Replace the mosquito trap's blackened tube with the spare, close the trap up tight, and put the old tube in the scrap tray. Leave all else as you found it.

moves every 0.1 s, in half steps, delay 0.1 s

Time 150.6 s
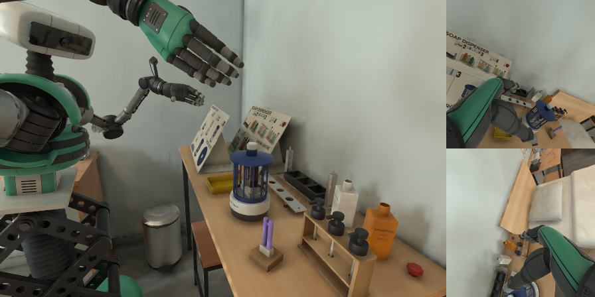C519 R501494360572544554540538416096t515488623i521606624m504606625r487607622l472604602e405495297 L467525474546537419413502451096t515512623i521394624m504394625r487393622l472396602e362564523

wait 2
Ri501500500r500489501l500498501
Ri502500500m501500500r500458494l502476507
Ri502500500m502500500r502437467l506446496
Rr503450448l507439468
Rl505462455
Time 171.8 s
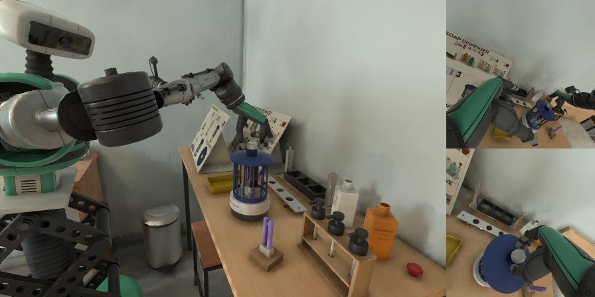C519 R523553416499600502600501490037t515521624i524573626m506573626r490539564l478539558e468512338 L467525474546537419413502451072t515512623i515394624m506456574r490460567l479461560e362564523

R498498501496612499500l501500502
R496496501496568499500r500501501
Rr500501501
hold
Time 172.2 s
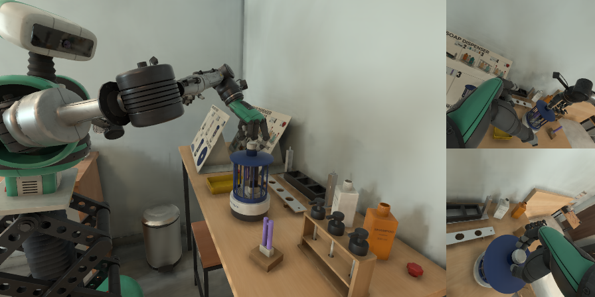C519 R523553416501600501582500442037t515521624i524573626m506573626r490540565l479539559e471511350 L467525474546537419413501451072t515512623i515394624m506456574r490460567l479461560e363565524

hold
R500500500
Ri500498500m500498500
Rt500504501i500494500m500494500
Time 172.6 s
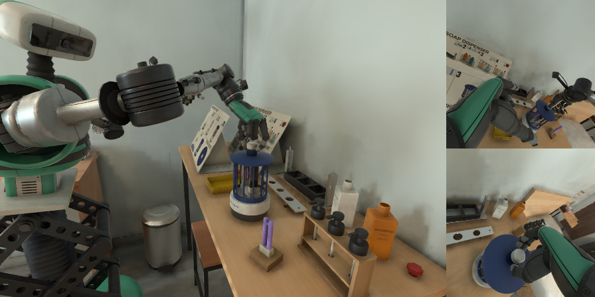C519 R523553416500600500582500442037t515521624i524573626m506573626r490540566l479539560e472511351 L467525474546537419413502451072t515512623i515394624m506456574r490460567l479461560e363565523

R500498500
Rt500505500i500494500m500494500
R501498502501498502500i500498500m500499500
R501498502501466502500t500506498i500497499m500496498e491494467
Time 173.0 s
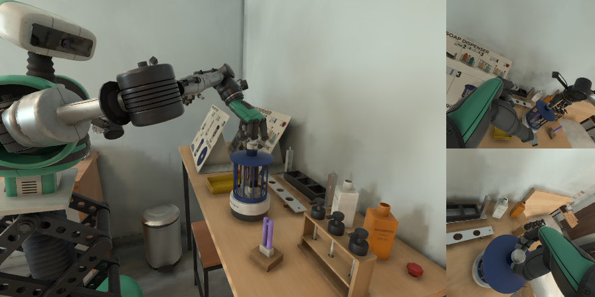C519 R523553416500600500582500442026t515525625i524566626m506567626r490540566l479539560e472511352 L467525474546537419413502451072t515512623i515394624m506456574r490460567l479461560e363565523

R502500499502418499500t501510498i499495499m500494498r500500497l500500498
R501500498502386499500t501513497i499494498m500492497
R499502496502376499500t500514497r500500497l501500497e471526404
R499502496502378499500t498514496r500500497
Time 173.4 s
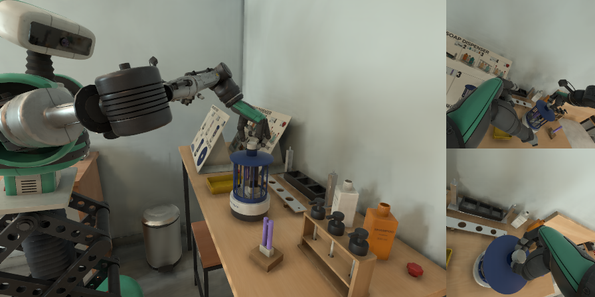C519 R523553417499600500600501497022t517527624i523564625m506565625r490540563l479539558e469512340 L466525474546537419413502451072t515512623i515394624m506456574r490460567l479461560e362564523

R501502498502382499500r500500497l501500498
R503502497502386499500i499495499r500500497l500500498
R503502497502388499500r500500497l500500498e494516485
R503502497502390501500
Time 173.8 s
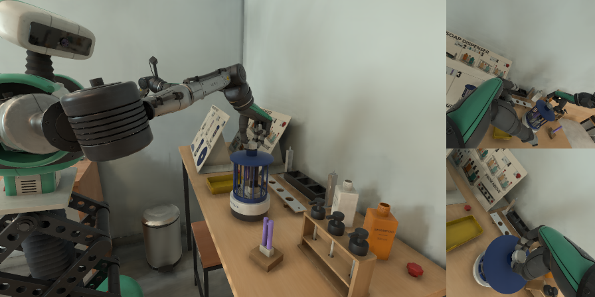C519 R523553417500600499563501578022t517528624i523564625m506565625r490540560l479539555e464517328 L466525474546537419413502451072t515512623i515394624m506456574r490460567l479461560e362564523

R503502497502388501500t497513496r500501497l500501498
R504502499502386501500
R502504499502380501500
R501504502502384501500t497510498i500496499m500495499l500500499e536502606
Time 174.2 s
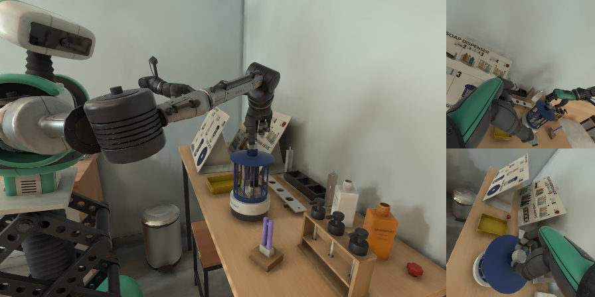C519 R523552416501600499488501599022t517528624i523564625m506566625r491541557l479540553e469520338 L466525473546537419413502451072t515512623i515394624m506456574r490460567l479461560e363564523

R501504502502422501500t499503500i500499500m500498500l501500500
R501502502501476502500t500499500i500501500m500501500r500500501l500500501
R502504499499542502500t500499500i500502500
R501504498498594501500t499499500i500502500m500502500
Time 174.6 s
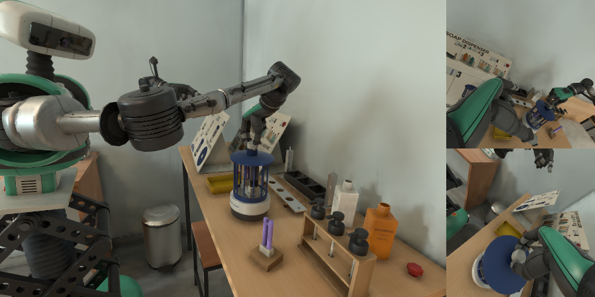C519 R524553416500600500466500594026t518525624i524566625m506566625r491541558l478540553e471520345 L467525474546537419413502451072t515512623i515394624m506456574r490460567l479461560e363564523

R501500498500616500500t499499500i500502500m500503500e461490399
R498496499500616500500t500496500i499505500m500505500r500500501l500499501
R498496501500614500500t499496500i499506500m500505500r500500503l501499503
R499500502499612498500i500504500r500500504l501498503
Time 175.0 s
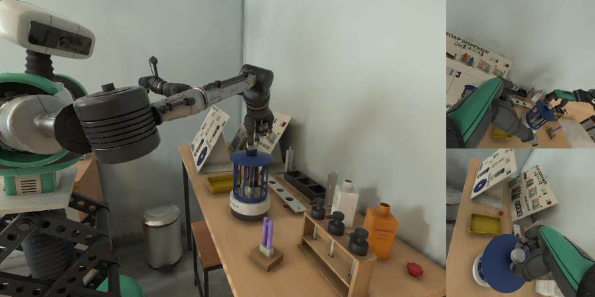C519 R523553416499600499536501593032t517523624i523570625m506570625r491541559l478540554e466519331 L467525473546537419413502451072t515512623i515394624m506456574r490460567l479461560e362564523

R501498502499610498500l501499503
R501498502499612498500t499499500l500500502
R501498502499616498500r499500502l500500502e519472542
R501496502498620499500
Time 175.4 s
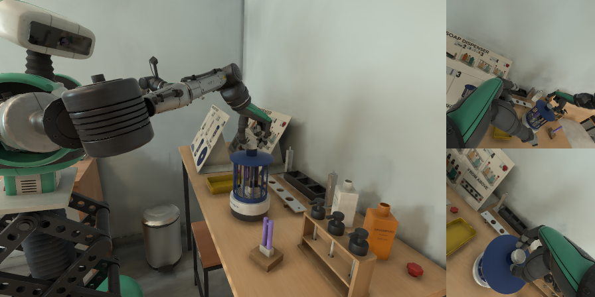C519 R523553416499600501595500531037t516521624i524573625m506573625r490541563l479539558e465514331 L467525473546537419413502451072t515512623i515394624m506456574r490460567l479461560e362564523

R500496500498624501500t499505500i500496500m500495500r500500503l500500502
R501496502498626501500i500495500e529472604
R498500501496608499500t500505500m500495500r500500502
R498498501496562499500t500505500i500495500m500495500
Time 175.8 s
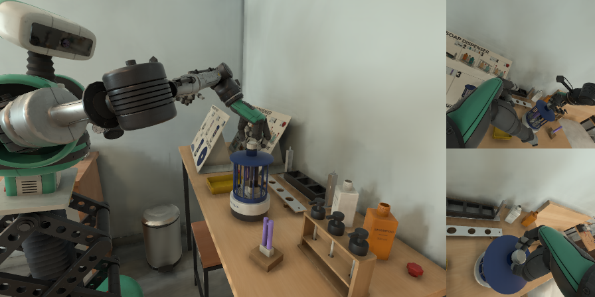C519 R524552417500600502587501450028t515525625i524568625m506568625r490541566l479539560e471509349 L467524474546537419413502451072t515512623i515394624m506456574r490460567l479461560e363564523

R498502499496504501500t500503500i500499500m500499500
R501500498498440501500t501507498i500498499m500497498r500500498l500501498
R501502498500398500500t501512496i499496498m499495497r500500497l501500497e479512410
R499502496500378500500t500513496m500494498l501500497
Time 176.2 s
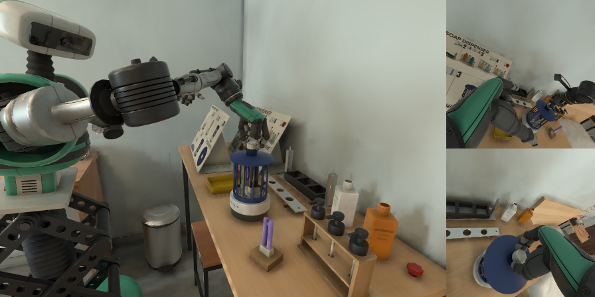C519 R524553417500600500594500467024t516527624i524566625m506567625r490540565l479539559e470510347 L467525474546537419413501451072t515512623i515394624m506456574r490460567l479461560e362564523

R499500496500376500500t499514496i499496499m500494498r500500497l501501497
R503500497502380499500t498513497r500500497l501500497
R503500497502384499500t498512497l500500498e479522452
R503500497502386499500r500500497l500500498
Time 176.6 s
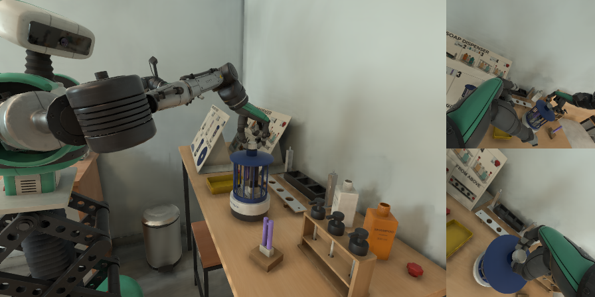C519 R523553417499600499581501558023t517528624i523565624m506566624r490540561l479539555e464516328 L466525474546537419413502451072t515512623i515394624m506456574r490460567l479461560e362564523

R503500497502388499500m500494499l500500498
R506502498502390501500
R504502499502390501500t497512497r500501498l500501498
R502502501502386501500e531508570
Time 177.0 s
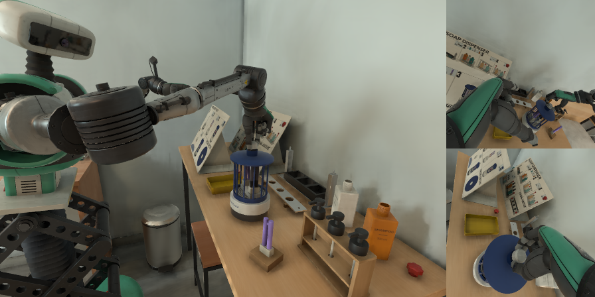C519 R523553416500600499527501596023t517528624i523565624m506566625r490540558l479539553e465518329 L466525473546537419413502451072t515512623i515394624m506456574r490460567l479461560e363564523

R502504501502380501500
R501502502502402501500t498506499i500498500m500497499
R499504502502446501500t501500500i500499500m500499500r500499501l500499501
R501504502501508502500t500499500i500501500m500501500
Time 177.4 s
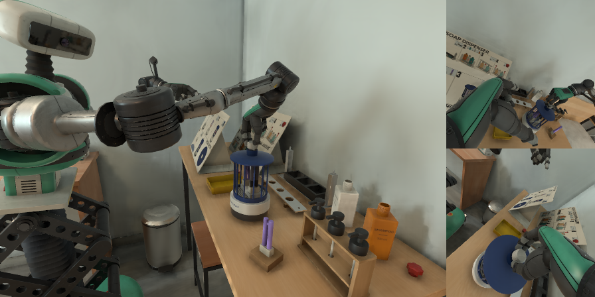C519 R523552416500600500458500591023t517527624i523565625m506566625r490541557l478541551e472520346 L467525474546537419413502451072t515512623i515394624m506456574r490460567l479461560e362564523

R502502499498570501500t500499500i500502500m500502500r500500501e480496431
R501500498498608501500t499499500i500503500m500503500
R499496498500616500500t500498500i500503500m500504500
R498496501500612500500t500497500i500504500m500504500
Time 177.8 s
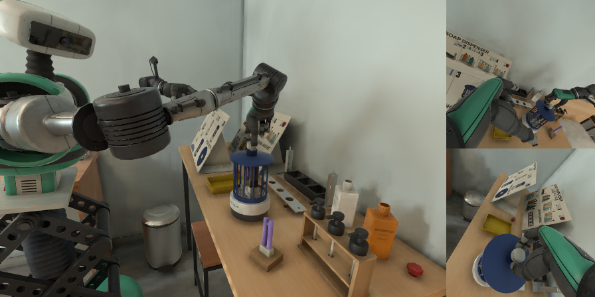C519 R524553416500600499516501599029t517525624i523569625m506569625r490541558l478540552e467519332 L467525473546537419413502451072t515512623i515394624m506456574r490460567l479461560e362564523

R499496502500608500500
R499498502499608498500t499498500i500501500m500502500r500500502l500500503e487474481
R501498502499610498500t499498500i500501500
R500498500499614498500r499501504
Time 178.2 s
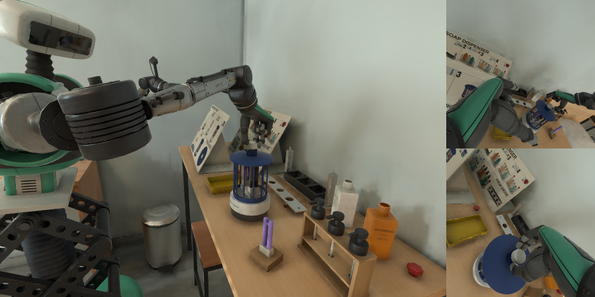C519 R523553416499600500574501567035t516522624i523571625m506572625r490541559l478539554e464516327 L467525474546537419413502451072t515512623i515394624m506456574r490460567l479461560e362564523

R500498500500618500500t499499500r500500504l501500502
R501496502498622499500i500501501e530472577
R501498502498626501500r500500502l500500502
R499500502496626501500r500500502l500500502e529474610
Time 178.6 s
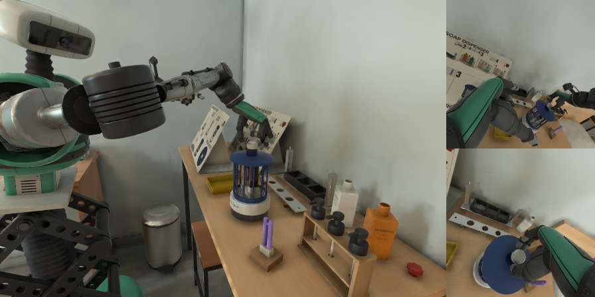C519 R524552416500600502598501479037t515521624i523573626m506573625r490541564l479539557e469510341 L467525473546537419413502451072t515512623i515394624m506456574r490460567l479461560e362564523

R498500501496592501500
R498498501496544499500l500500502
R498498499r500499501
hold
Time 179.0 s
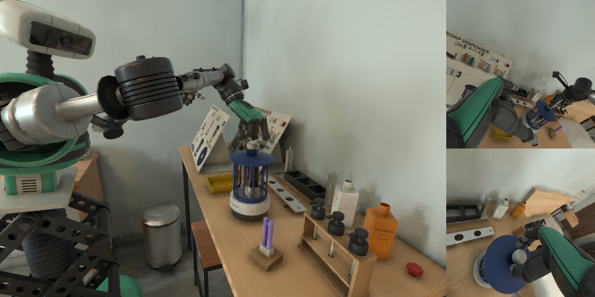C519 R524552416500600501581500442037t515521624i523573626m506573625r490540565l478539559e471508352 L467525474546537419413502451072t515512623i515394624m506456574r490460567l479461560e362564523

Rl501500500
hold
Rt500504500i500495500m500496500
R499498498500498500500t500505500i500494500m500495500
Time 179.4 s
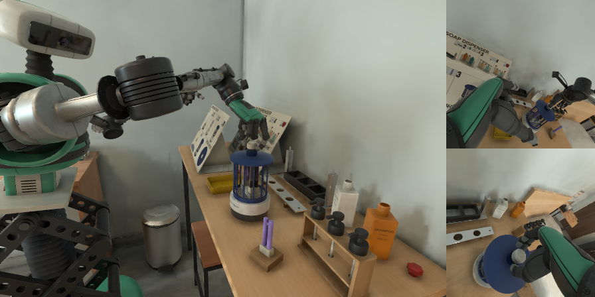C519 R523552416500600500581500442035t515522624i523572626m506572625r490540566l479539559e471508352 L467525474546537419413502451072t515512623i515394624m506456574r490460567l479461560e362564523

Rt500505500i500493500m500495500
Rt500505500m500495500
R498498501500486500500t500501500m500499500
R500500500501442502500t500506499i500496499m500498499r500501499
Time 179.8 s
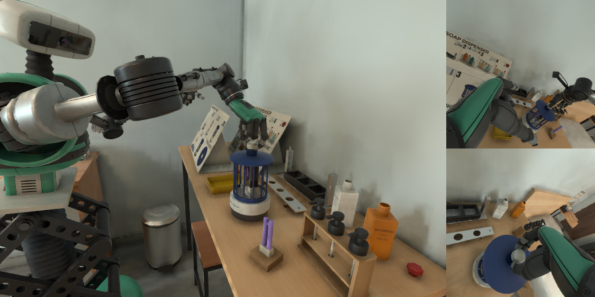C519 R523552416500600500582500443025t515526625i524566626m506567625r490540566l479539559e471508351 L467525474546537419413502451072t515512623i515394624m506456574r490460567l479461560e362564523

R500500500501400502500t500511497i499493498m500495498r500500497l500500497e481514412
R499502496500380500500t500512497
R499502496502376499500t500513496i499493498m500494498r500500497e470524409
R501502498502380499500r500500497l501501498
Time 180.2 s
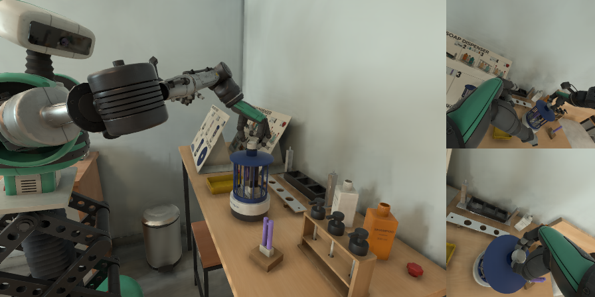C519 R523553416499600499598501519023t516528624i523565626m506566625r490540563l479539557e466512333 L466525474546537419413502451072t515512623i515394624m506456574r490460567l479461560e362564523

R501502498502384499500r500500497l501501498
R501500498502388501500t499512497r500500497l500501498
R501500498502392501500r500500497l500500498
R501502498504394501500e513512519
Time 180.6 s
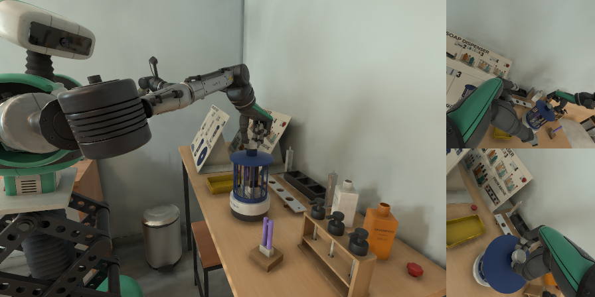C519 R523552416500600499555501583022t516528624i524564625m506566625r491540559l479541554e464517328 L467525474546537419413502451072t515512623i515394624m506456574r490460567l479461560e362564523

R501502498504394501500r500501498l500500498
R502502499502388501500
R502502499501382502500
R501502502502394501500t499507498i499496499m500497499
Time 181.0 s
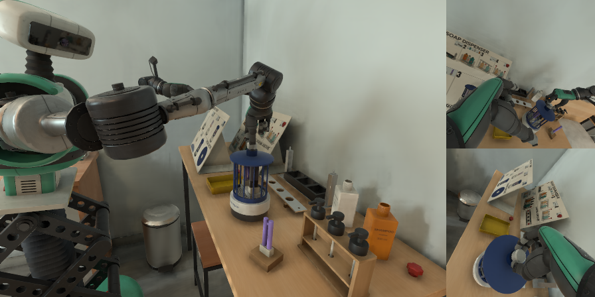C519 R523552416500600499481501598022t517528624i524565625m506566625r491541557l479541552e470519340 L466525473546537420413502451072t515512623i515394624m506456574r490460567l479461560e362564523

R501504502502436501500t500501500i500499500m500499500
R500502500501496502500t500499500i500501500m500501500r500499500l500500501e502494506
R501502498498560501500t499499500i500502500m500502500e484494440
R501502498498602501500t499499500i500502500m500503500
